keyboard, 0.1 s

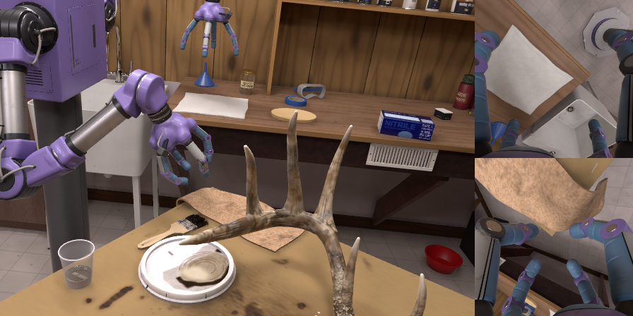R -72 509 1047, 49 85 17, -61 20 77, 71, tips 0 -45 179, 45 0 179, 0 45 179, -44 0 179. L -87 286 1712, 0 100 0, -10 0 -100, 195, tips 0 110 179, 110 0 179, 0 -110 179, -110 0 179. Camera 583, 4 41 91, 100 -9 0

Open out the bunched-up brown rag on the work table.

R> d5 r2 s7 i2 e3 j1
